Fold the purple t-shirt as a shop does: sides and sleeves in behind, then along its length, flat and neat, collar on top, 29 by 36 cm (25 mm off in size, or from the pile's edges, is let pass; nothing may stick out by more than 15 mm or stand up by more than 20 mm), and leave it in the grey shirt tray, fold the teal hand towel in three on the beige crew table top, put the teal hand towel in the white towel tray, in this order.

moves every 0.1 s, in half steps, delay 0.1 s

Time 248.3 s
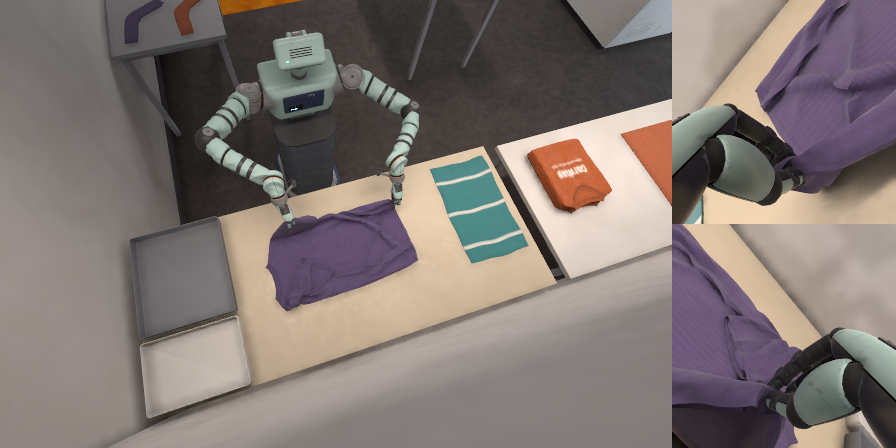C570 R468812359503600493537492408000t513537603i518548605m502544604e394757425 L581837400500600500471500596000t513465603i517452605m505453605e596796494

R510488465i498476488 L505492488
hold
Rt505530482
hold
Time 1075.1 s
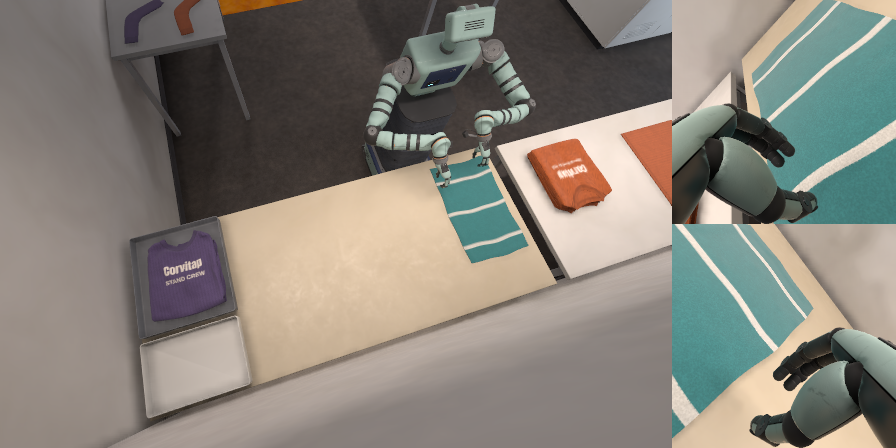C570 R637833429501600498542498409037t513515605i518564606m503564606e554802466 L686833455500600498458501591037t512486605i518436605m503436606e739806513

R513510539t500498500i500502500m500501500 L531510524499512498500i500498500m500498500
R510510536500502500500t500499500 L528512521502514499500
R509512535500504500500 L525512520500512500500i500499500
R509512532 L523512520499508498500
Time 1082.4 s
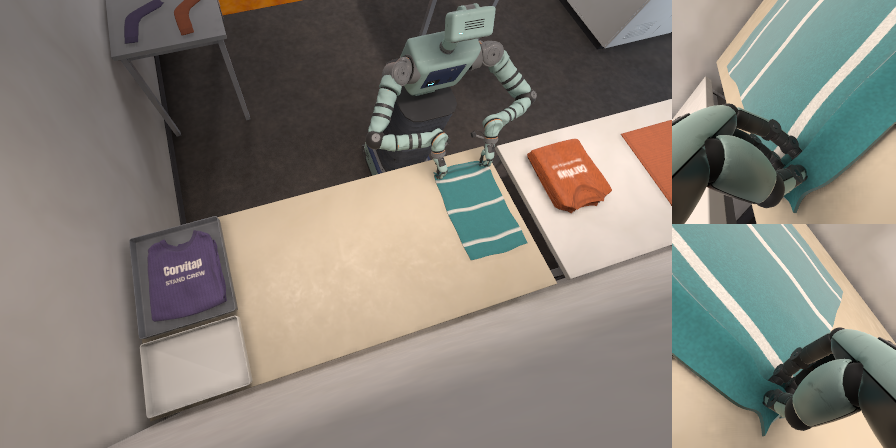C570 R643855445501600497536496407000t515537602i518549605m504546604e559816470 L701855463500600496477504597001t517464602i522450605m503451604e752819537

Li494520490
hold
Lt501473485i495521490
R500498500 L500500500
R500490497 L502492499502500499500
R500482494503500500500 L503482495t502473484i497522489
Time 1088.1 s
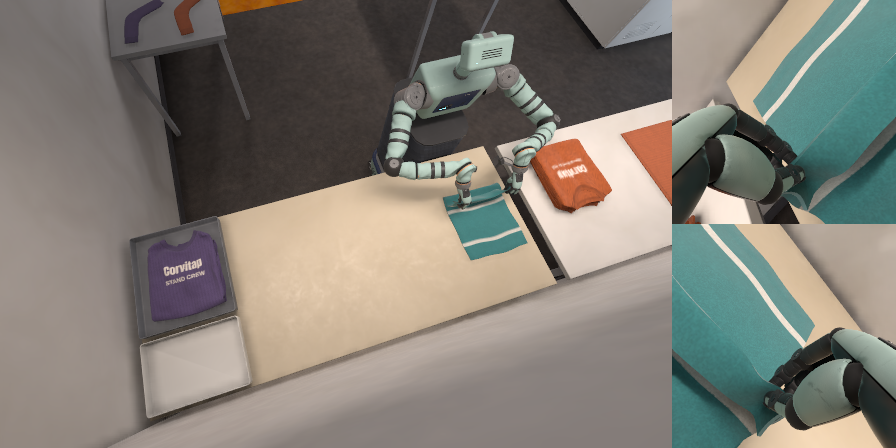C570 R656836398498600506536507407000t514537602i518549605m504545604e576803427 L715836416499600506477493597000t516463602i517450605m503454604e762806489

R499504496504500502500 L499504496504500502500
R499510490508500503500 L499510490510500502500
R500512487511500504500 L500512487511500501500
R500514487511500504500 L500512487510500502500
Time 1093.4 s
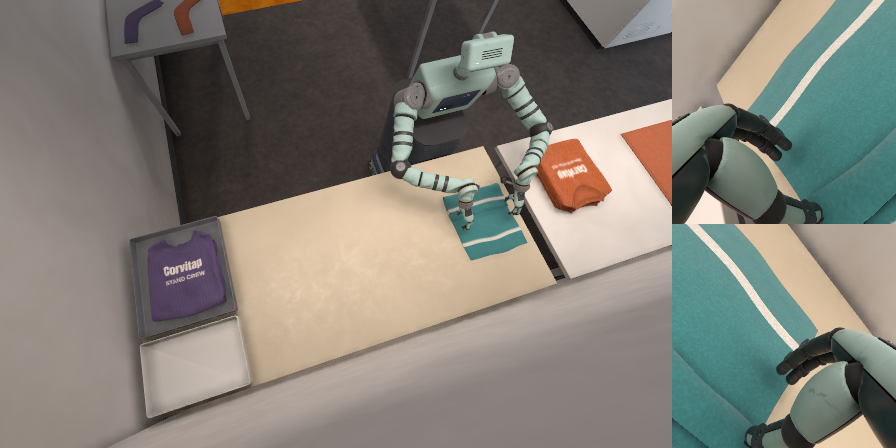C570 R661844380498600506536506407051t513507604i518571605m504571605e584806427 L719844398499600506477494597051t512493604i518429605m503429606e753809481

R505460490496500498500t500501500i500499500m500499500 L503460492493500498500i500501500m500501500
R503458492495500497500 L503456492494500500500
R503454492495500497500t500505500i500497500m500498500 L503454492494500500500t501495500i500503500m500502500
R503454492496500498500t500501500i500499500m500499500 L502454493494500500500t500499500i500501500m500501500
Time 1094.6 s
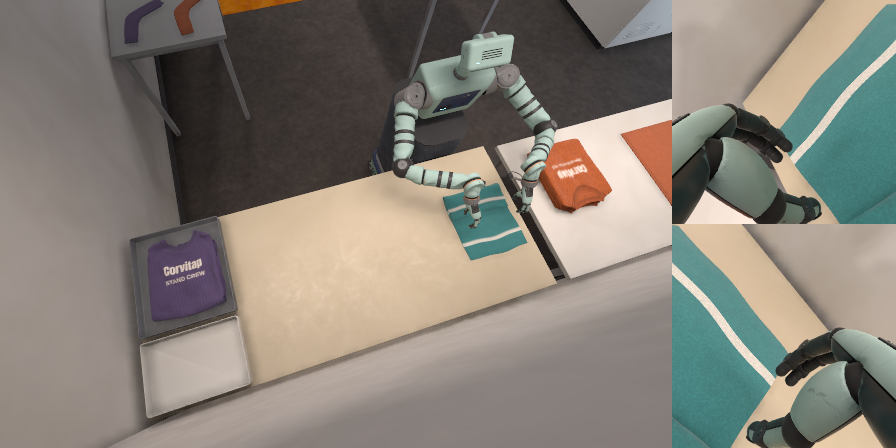C570 R662833379501600499536499407043t513512604i518568605m504568606e584802425 L719833396500600499477501597043t513488605i518432605m503432606e754805480

R500512524t501516498i500490499m500494499 L488514520t501485498i500510499m500506499
R498514523t500501500i500498500m500499500 L487514519t500499500i500502500m500502500
R500514521499500498500t500509498i500493499m500495499 L487514519497500500500t501491498i500507499m500506499
R501514523t499495500i500501500m500498500 L487514519t500504500i500499500m500501500
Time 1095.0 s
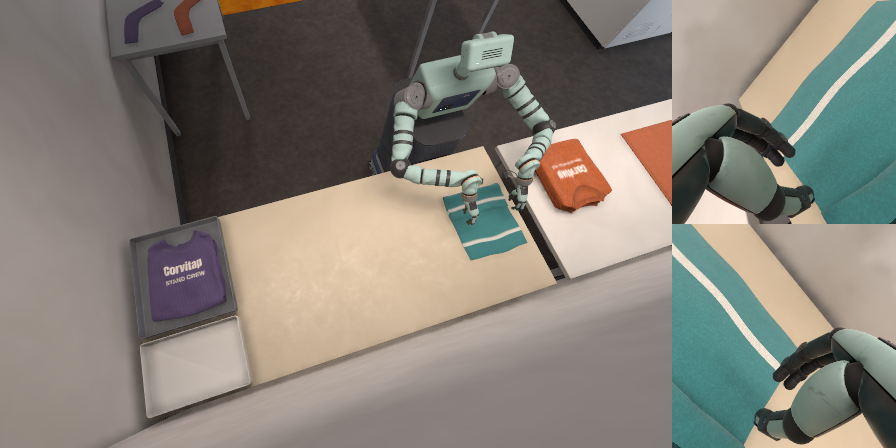C570 R662836383501600498535498406031t513520604i518562605m504565605e582805426 L717837400500600498477502597031t513481604i518438605m503436605e755808482

R500514524497502500500t500498500i500499500 L487512519499498498500t500501500i500501500m500502500
R500512521t500498500 L487512519m500501500
R501512523t501507500i500495500m500498500 L487512519497500500500t500500501i500502500m500502500
R501514523499500498500t500499500i500500501m500499500 L487514519t500497500
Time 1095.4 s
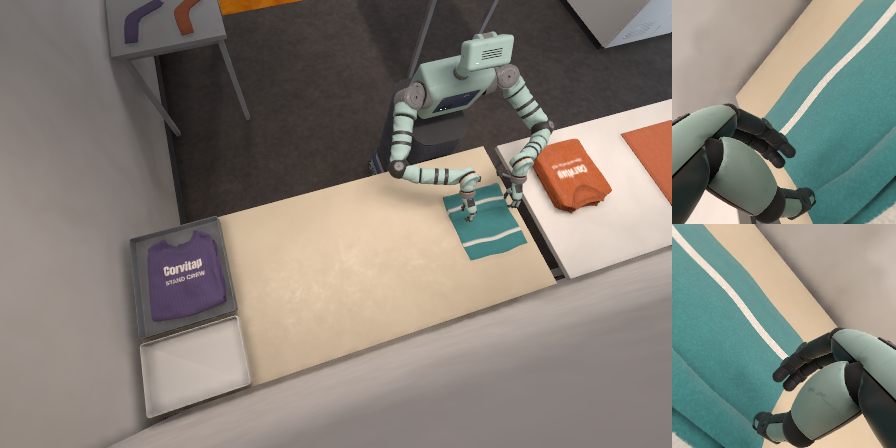C570 R663840387501600497534497406028t513520604i518560605m504562605e581807427 L714840403501600496476504597030t513482604i518439605m503439605e756810484

R501514523t501509499i500494499m500496499 L488514520498498501500t501487498i499508499m500504499
R498512523497502500500t499499501i500498500m500498500 L488514520t500499500i500501500m500501500
R498512523t500501501i500497500m500496501 L489512518499500498500t500492498i500505499m500504499
R501514523m500496501 L489512518499500498500t499502501i500500501m500501501
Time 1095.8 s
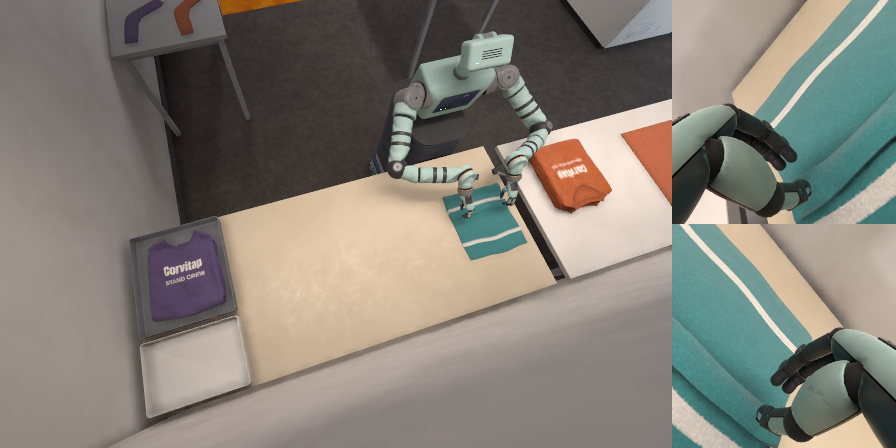C570 R663844392502600495533495406023t513523604i518557605m504559605e580810429 L712844407501600495475505597020t513475604i518443605m503441605e756813486

R500514521499500498500t500506499i500496500m500499500 L487514519497498500500t500499500i500501500m500500501
R500512521497500500500t501518495i500489497m500495498 L487514519t501490497i500507498m500503499
R500512521497502500500t500503500i500497500m500495500 L487514519t500499501i500503500m500505500
R500514524t500504499i500497499m500496499 L487512519499500498500i500502501
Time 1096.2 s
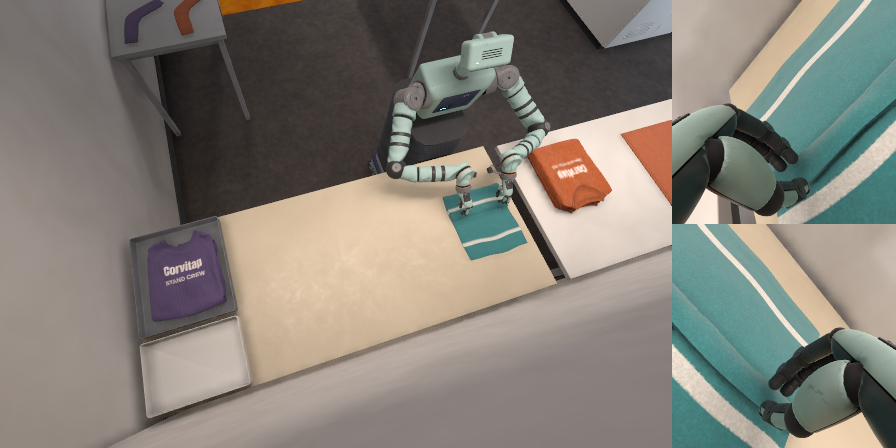C570 R663847396502600493533493406006t513533602i518549604m504554605e580813430 L709847411502600494474507596010t514469602i518449604m503445605e756816488

R500512521499500498500t499493502i500503501m500500501 L489512518t499503501i500498501m500500501
R500506513t500501500i500498500m500499500 L495506512t501490497i500506498m500503499
R500500506t501510497i500493498m500496499 Lt500501500i500501500m500501500
Rt500497501i500502501m500499500 Li500499501
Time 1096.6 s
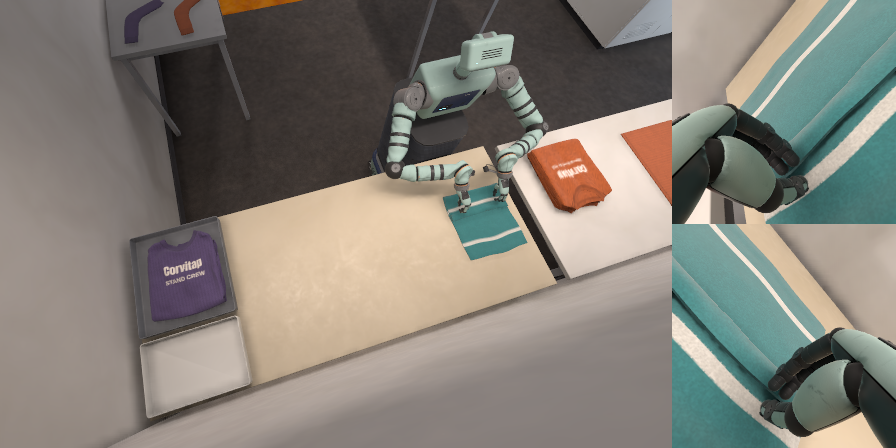C570 R663850399503600493533492406005t513532603i518548604m504552605e579815431 L708849413502600493474507596006t513468603i518451604m503448605e756818489

Ri500504501
L498498501
R498502501498500501500 L498502501497500500500
R500508503497500500500 L500508503
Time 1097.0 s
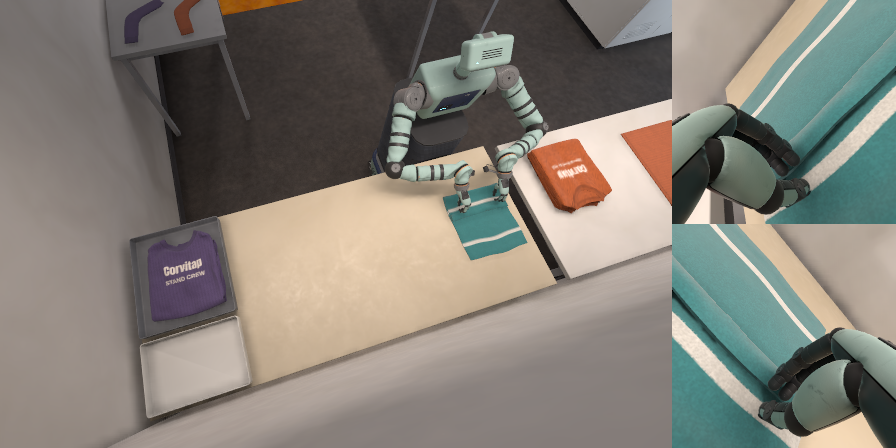C570 R663850399503600492533492406012t513527604i518552605m504552605e579815431 L708850413502600492474508596013t513474604i518448605m503447605e755818489

R500510503 L500510503497500500500
R500510503497500500500 L498510501
R500508503497500500500 L498508501497500500500
R500504503497500500500 L500504503
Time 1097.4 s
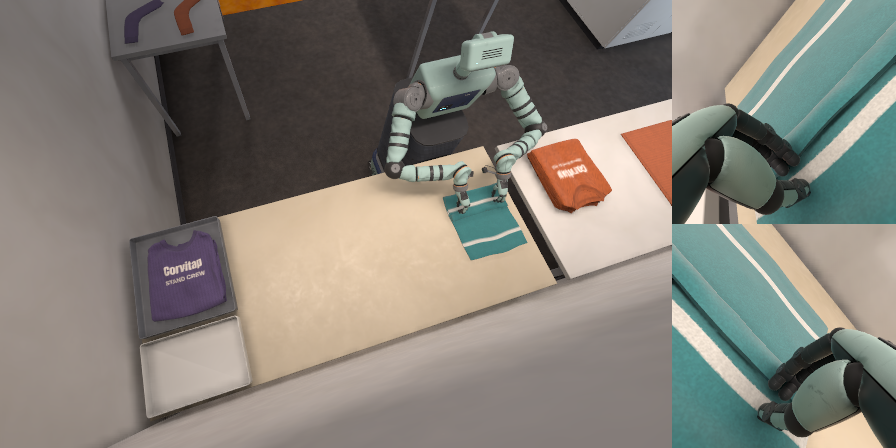C570 R663853399503600491533490406013t513527604i518552605m504552605e579817432 L708853413502600491474510596013t513474604i518448605m503447605e755820491

R498502501496500498500 L500502503497500500500
R498502501t500497500i500503500m500503500 L500502503t500502501i500498500m500498500
L498500501t500503501i500497500
R500500500503500500500t500496500i500504500 L499500498t500504501i500496500m500497500
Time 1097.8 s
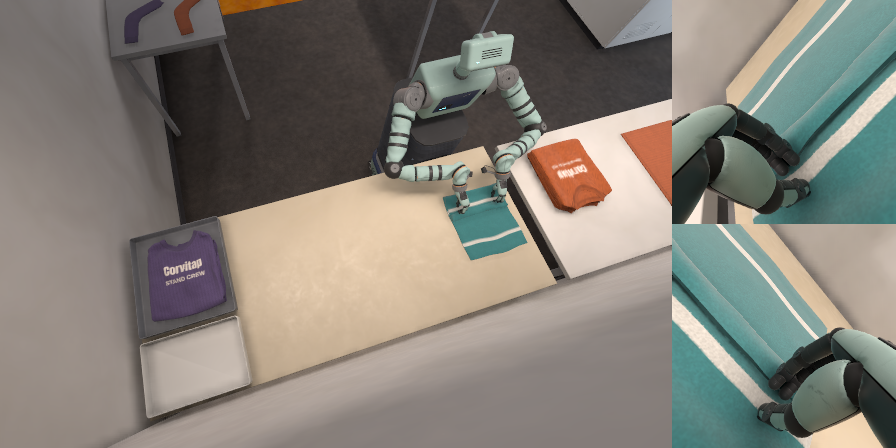C570 R663853399504599489533488406015t513526604i518554605m504554605e579818433 L708853413502599489474511596015t513474604i518447605m503446605e755820491

R500498497t500494500i500505500m500504500 L500500497503500500500t500506500i500495500m500496500
R502498496503500500500t500493500i500505500m500504500 L502498496
R502498496t500491501i500506501m500506501 L500498494503500500500t500509500i500494500m500494500
R502498496501500502500t500491501i500506501m499506501 L500498494i500495500
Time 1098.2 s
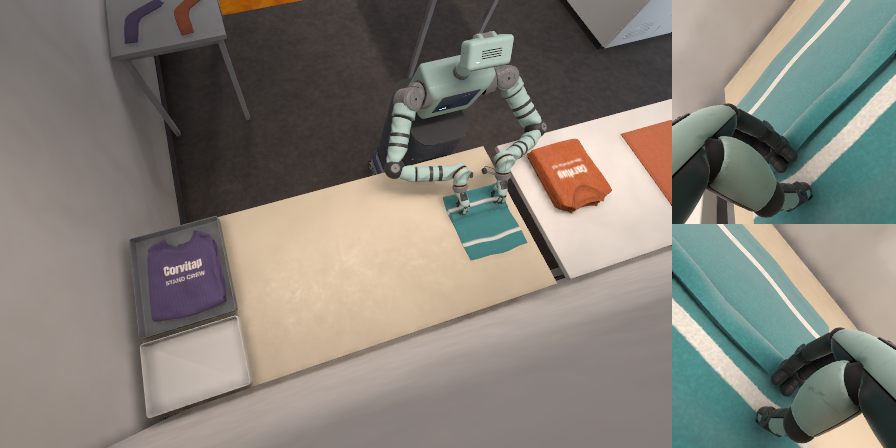C570 R663853398503600491533491406026t513521604i518560605m504559605e579817432 L708853412502600491474509596025t512479604i518441605m503441605e755820490

R502498496501500502500t500491500i500506500m499507500 L502498496t500509500i500493500m500493500
R502498496t500491500i500505500 L500500497503500500500t500509500i500494500m500494500
R500498497503500500500t500490500i500506500m500506500 L500500497t500510500i500493500m500493500
R500498497t501490500i500506500m500506500 L500498497t500510500i500493499m500493500
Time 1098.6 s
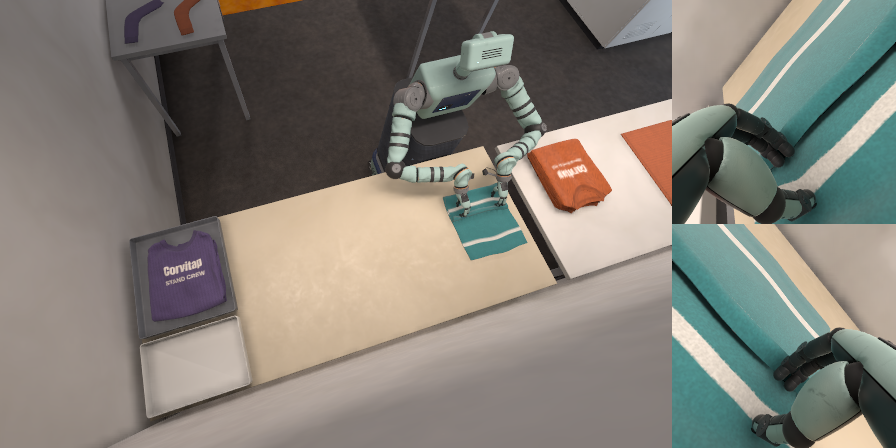C570 R664853397503600493533492406038t512514604i518565605m503565605e580817432 L708853411502600493474508596037t513485604i518435605m503435605e754819489

R500498497m500506500 L500498497t500510500m500494500
R500498497t500491500i500505499m500506500 L500500497t500510499i500494499m501494500
R502498499t500493500m500501500 L500500497501500502500t500508500i500499501
R502500499501500502500t500492499i500505499m501501500 L500498497t500508500i500500501m500495500
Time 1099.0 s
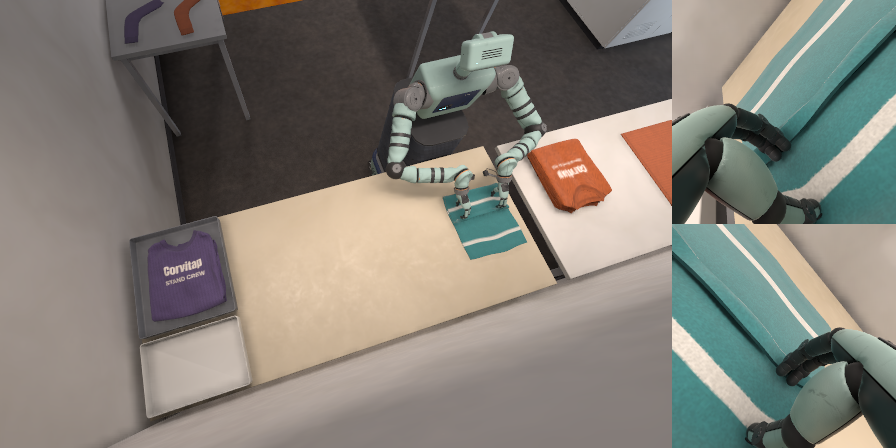C570 R664853396502600493533493406052t513506604i518571605m503571605e581816431 L709853409501600493474507596051t513493604i518429605m504428605e754819489

R500500497t500494500i500502500m500499500 L500498497t500504501i500502501m500497501
R502498496t500494500i500502501m500502501 L500500497502500499500t500499500i500503500m500500501
R502498496m500502500 L500500497t500497500i500501500m500502500
R500498497m500503500 L500500497t500498500i500498500
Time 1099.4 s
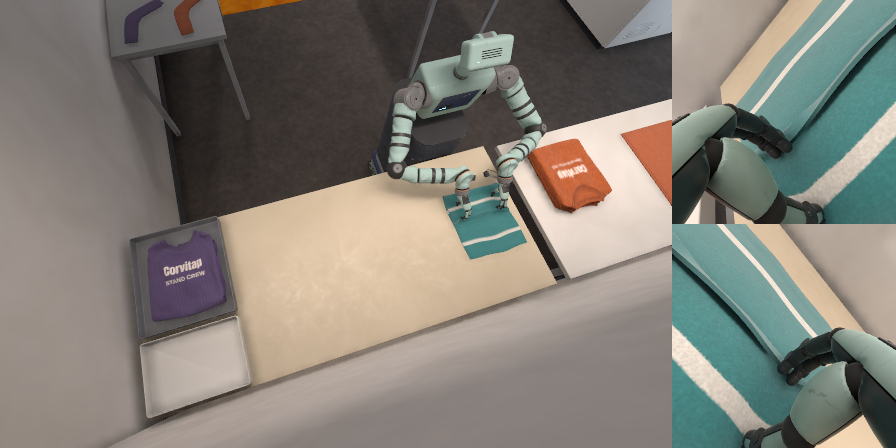C570 R664853395502600494533494406055t513503604i518572605m503570605e582816431 L709853409502600494474506596052t513494604i518432605m504427605e754819488

R500498497500500500500t500497500 Lt500499500i500496500
Rt500499500i500501500m500501500
R500500500t500507501i500496500m500498500 Li500497500m499500500
Rt501514500i500492500m500495500 Li500497500
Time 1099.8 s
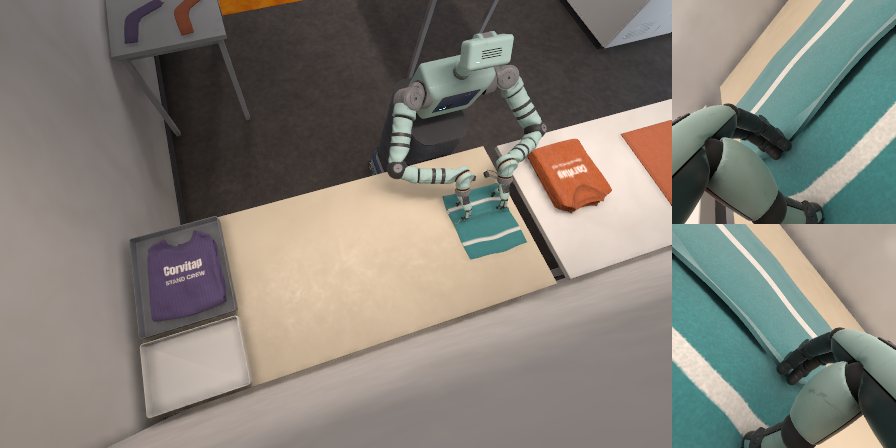C570 R664853395502600494533494406054t512504604i518571606m503570605e582816431 L709853408502600494474506596052t513494604i518429605m504428605e754819488

Rt501517499i500490499m500495499 Lt500500501
Rt501512499i500494499m500495499 Lm500500501
Rt500507499i500495499m500494500 Lt500499501
Rt500503500i500497500
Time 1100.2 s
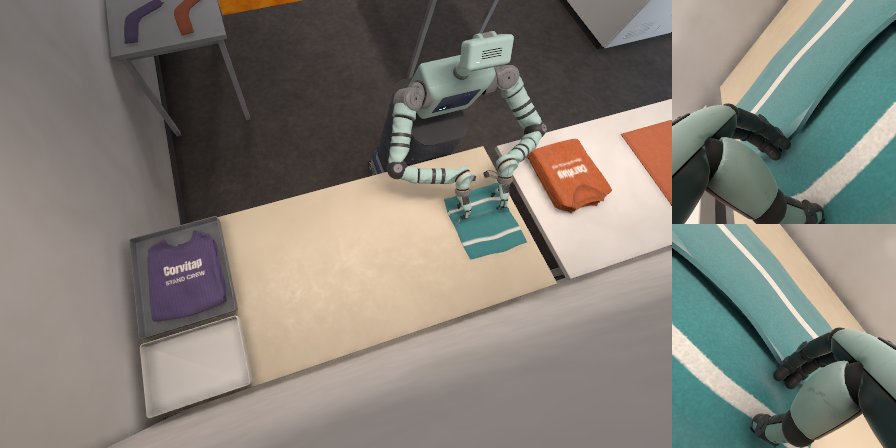C570 R664854395502600495533494406032t513518604i518561605m503563604e582816431 L709853408502600494474506596053t513494605i518427605m503428606e754819488

Rt500501500i500498500m500496500 Lt500501500
Rm500497500 Lt500496499i500504500m500502499
Lt501489499i500508500m500504499
Rt500499500 Lt501484499i500512500m500506499
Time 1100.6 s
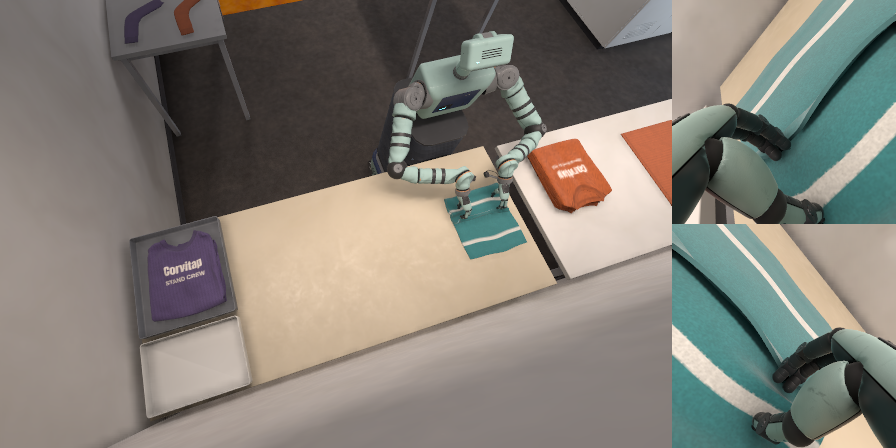C570 R664854395502600494533494406030t513518604i518560605m503560605e582816431 L709853408502600494474506596048t513491604i518431605m503430605e754819488

Lt501487499i500510499m500507499
Lt500493499m500506499
Li500504500m500506500
Lt499500500i500502500
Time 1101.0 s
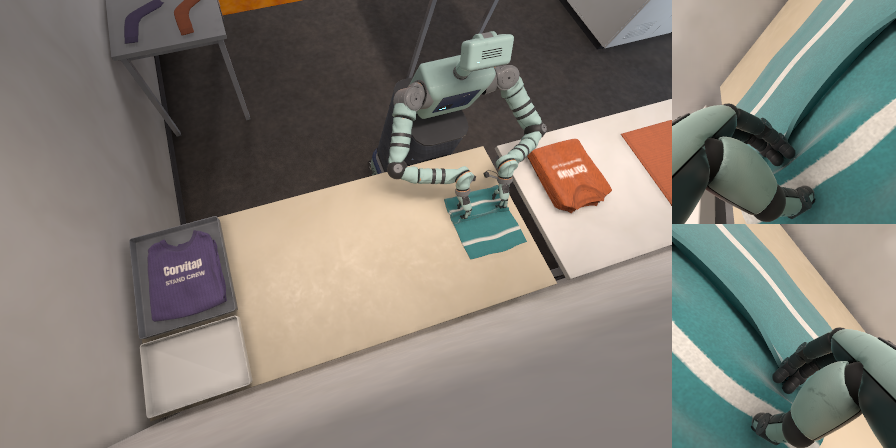C570 R665854395502600494533494406030t513517604i518560605m503560605e582816431 L709853408502600494474506596028t513480603i518440605m503438604e754819488

Rt500499500 Lt500501501
Li500501500m500502500
Ri500500501
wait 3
Rm500499501
Lt500502500
Rt500497501i500503500m500502501 Lt499504501i500498501m500498501
R500498500t500499501i500502500m500502500 L500498500t499503500i500498500
